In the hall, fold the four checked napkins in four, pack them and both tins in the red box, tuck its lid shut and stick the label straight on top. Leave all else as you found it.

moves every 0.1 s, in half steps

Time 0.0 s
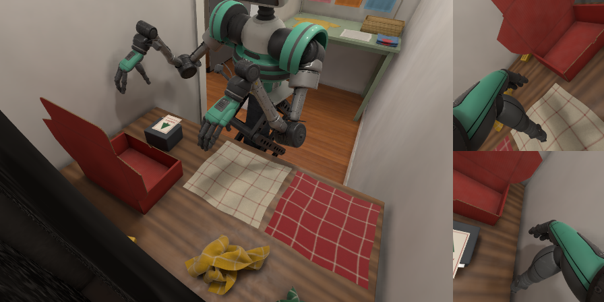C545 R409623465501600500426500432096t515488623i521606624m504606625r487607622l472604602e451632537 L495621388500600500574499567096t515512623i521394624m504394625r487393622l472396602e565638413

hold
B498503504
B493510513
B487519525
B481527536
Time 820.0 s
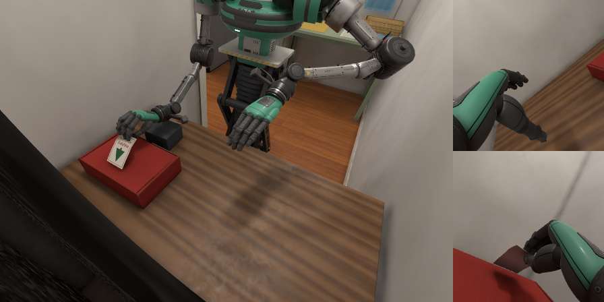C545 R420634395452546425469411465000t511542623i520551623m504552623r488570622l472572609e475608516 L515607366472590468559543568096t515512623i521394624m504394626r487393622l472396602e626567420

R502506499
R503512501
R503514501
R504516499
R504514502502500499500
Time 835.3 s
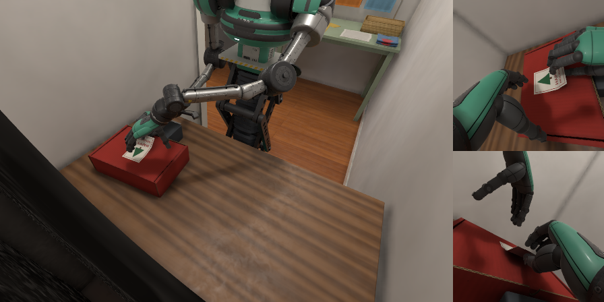C545 R429647410457561433462421452015t511542623i519571624m503573624r488570622l472572609e490616530 L439635390500600500600500499096t515512623i521394624m504394626r487393622l472396602e542585415

hold
hold
hold
hold
L502500499
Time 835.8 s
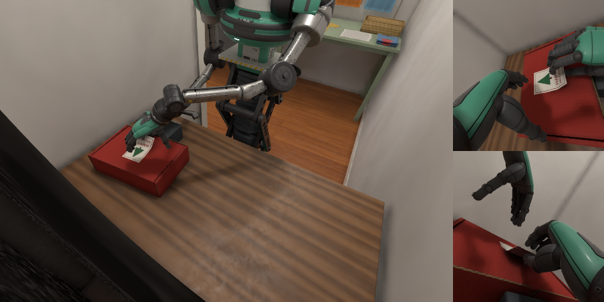C545 R429647410457561433462421452015t511542623i519571624m503573624r488570622l472572609e490616530 L439635390500600500600500499096t515512623i521394624m504394626r487393622l472396602e542585415

hold
L500500500
hold
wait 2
L495512506
L490522510
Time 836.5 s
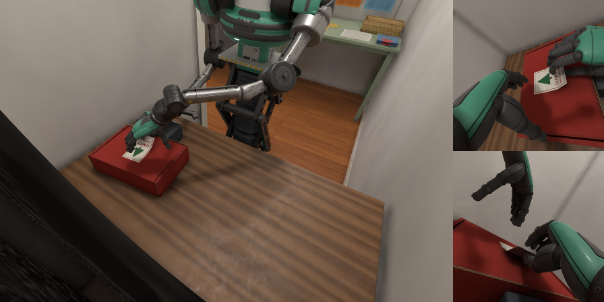C545 R429647410457561433462421452015t511542623i519571624m503573624r488570622l472572609e490616530 L439636390500600500600500499096t515512623i521394624m504394626r487393622l472396602e542585416

L487528513
L487528513
L487528513e487498506
L488526511e488492501
L490522507e490492500
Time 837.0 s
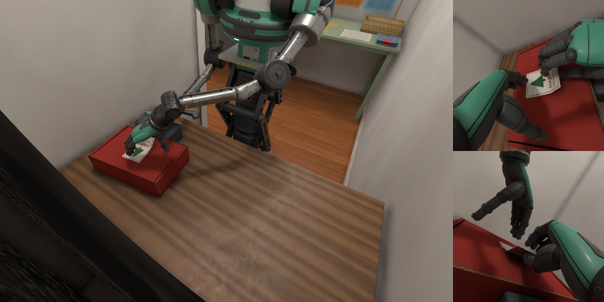C545 R429647410457561433462421452015t511542623i519571624m503573624r488570622l472572609e490616530 L436644393500600500600500499096t515512623i521394624m504394626r487393622l472396602e538585418

L495520503e494494502
L498520501e494496502
L498518501e495496503
L498510501
hold
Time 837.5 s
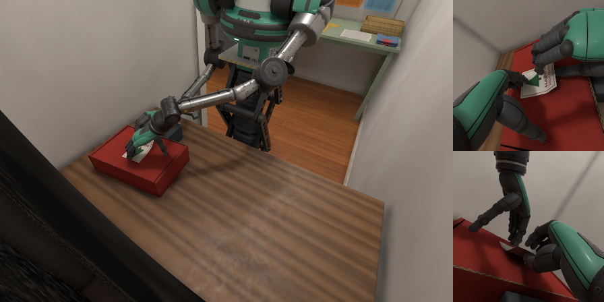C545 R429647410457561433462421452015t511542623i519571624m503573624r488570622l472572609e490616530 L435648394500600500600500499096t515512623i521394624m504394626r487393622l472396602e536583419

hold
hold
hold
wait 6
L500504500
L500508500
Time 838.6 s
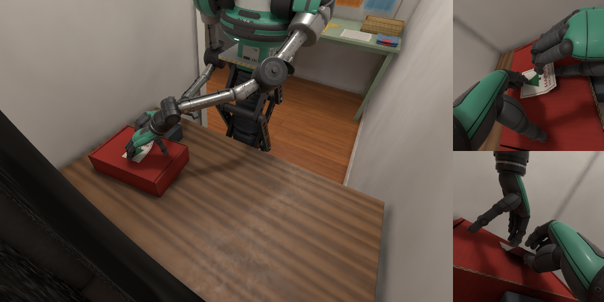C545 R429647410457561433462421452015t511542623i519571624m503573624r488570622l472572609e490616530 L435649394500600500600500499096t515512623i521394624m504394626r487393622l472396602e536584419

L501510502e498494497
L500510500e498492494
L499508498e498494497
L500510500e497496499
L501512502e496496501
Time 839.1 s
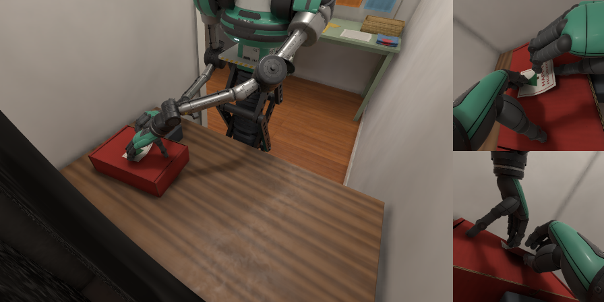C545 R429647410457561433462421452015t511542623i519571624m503573624r488570622l472572609e490617530 L435651394499600500600501499096t515512623i521394624m504394625r487393622l472396602e536582418

L503514501e495496503
Le495498503
Lm500498500
hold
hold
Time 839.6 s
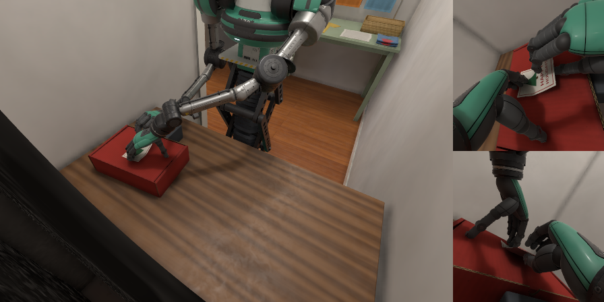C545 R429647410457561433462421452015t511542623i519571624m503573624r488570622l472572609e490616530 L434651394498600500600502499096t515512623i521394624m504395625r487393622l472396602e536582418

L502512499m500498501
hold
L503512501m500497501
R498502501
R501502504 Lm500496501
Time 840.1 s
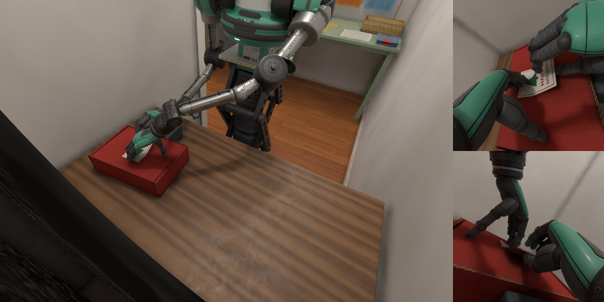C545 R429647411457561433462421452015t511542623i519571624m503573624r488570622l472572609e490616530 L434651394497600500600503499096t515512623i521394624m504395625r487393622l472396602e536582418

R502502506
R502500506
R503500508 Lm499495500
R503502508 Lm499494500
R503502508
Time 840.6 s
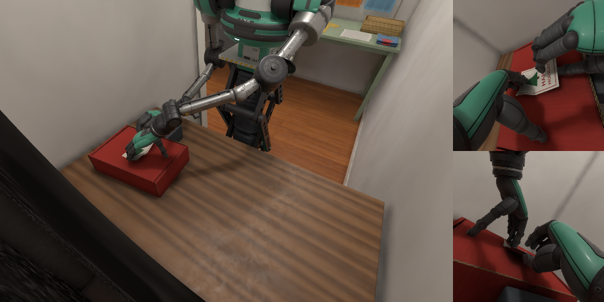C545 R430647412457561433462421452016t511541623i519571624m503573624r488570622l472572609e490616531 L434651394497600500600503499096t515513623i521394624m505392625r487393622l472396602e536582418

R504500509
R504498509
R505500511 Lm499501501
R503500508i501501501 Lm499502501
R502502506m501500501 Lm499503501
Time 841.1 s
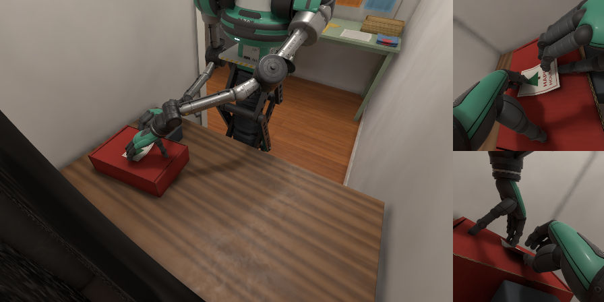C545 R431647415457561433462421452015t511542623i520572625m503573625r488570622l472572609e491616533 L434651394498600500600502499096t515513623i521394624m504389625r487393622l472396602e536582418

R502502506i501501501 Lm500504501
R502502506 Lt501499500m500505501
R502500506i501500500 Lm500506501
R502500506i501500500 Lm500507502
R502500503
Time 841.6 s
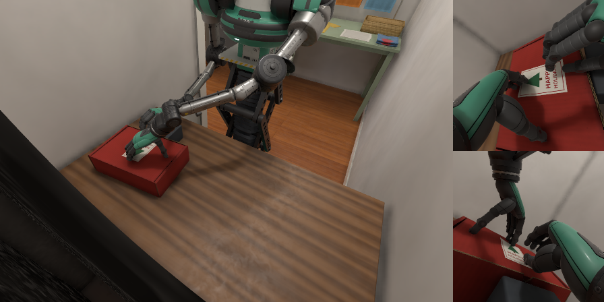C545 R432647416457561433462421452015t511542623i521572625m504573625r488570622l472572609e492615535 L434651394498600500600502499096t515512623i521394624m504390624r487393622l472396602e536582418

Lm500508502
Lm500509502
hold
Lm500510502
Lm500510502
Lm500511502
hold
Lm500512503
Lm500513503
hold
Lm501513502
Lm501513502
Lm501513502
R500500500
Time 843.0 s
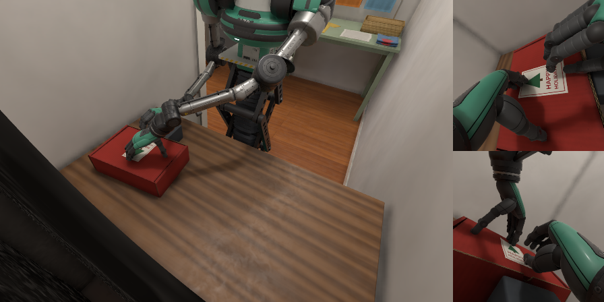C545 R432647416457561433462421452015t511542623i521572625m504573625r488570622l472572609e492615536 L434651394497600500600503499096t515512623i521394624m504393625r487393622l472396602e535582418

R502494506 Lm500513502
R505484514
R508478519 Lt500501500
R510476522
R510474532498500501500
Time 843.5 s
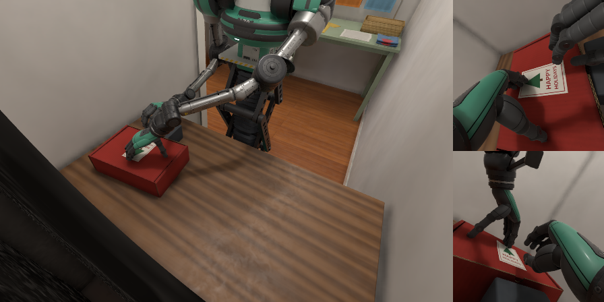C545 R434642421457561433462421452015t511542623i521572625m504573625r488570622l472572609e496614539 L434651394497600500600503499096t515513623i521394624m504394625r487393622l472396602e535582418

R510472546496498505500
R510470556495494506500
R510468561493494507500
R509466562494494509500
R510468561494494509500
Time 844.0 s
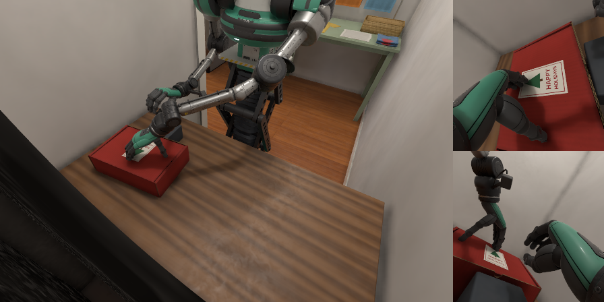C545 R436634437456555429469416455015t511542623i521572625m504573625r488570622l472572609e492608557 L434651394497600500600503499096t515513623i521394624m504394625r487393622l472396602e535582418

R511468558493494507500 Lm501511501
R511468558495494506500e467456569
R508476543496496505500e473464550
R504490519 Lm500509501
Lm500509502
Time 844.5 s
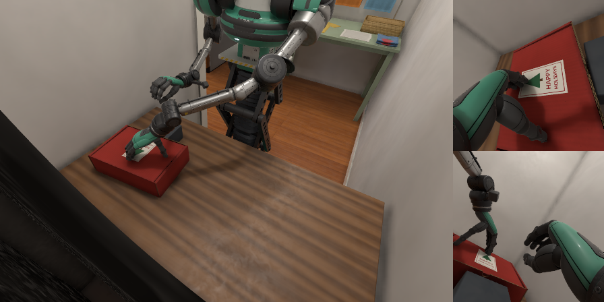C545 R438628447456550425474414457015t511542623i521572625m504573625r488570622l472572609e486599571 L434651394497600500600503499096t515513623i521394624m504396625r487393622l472396602e535582418

Lm500508502
hold
Lm500507502
R497500499 Lm500507502
hold
R497502499 Lm500506501
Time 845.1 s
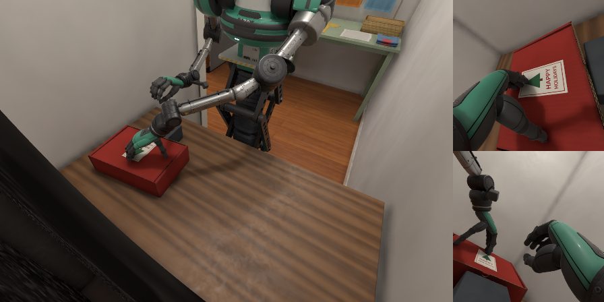C545 R438628447456550425474413457015t511542623i521572625m504573625r488570622l472572609e486599571 L434651394497600500600503499096t515513623i521394624m504396626r487393622l472396602e536582418

hold
Lm500505501
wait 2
Lm500504501
L506514498500500493500
hold
L506516498499500491500m500503502
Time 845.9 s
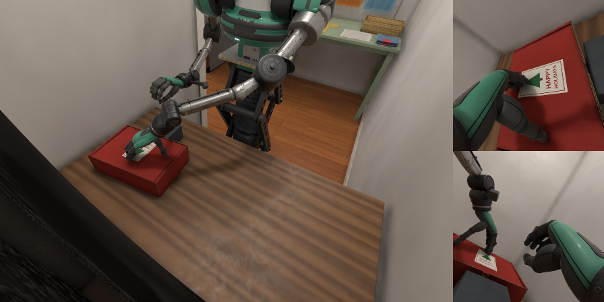C545 R438628447456550425474413457015t511542623i521572625m504573625r488570622l472572609e486599571 L434651394498600499600502499096t515513623i521394624m504395625r487393622l472396602e535582418

Le490490500
L506516501499500491500
L504510499
L506504498m499502502e497488495
L504500499e499484491
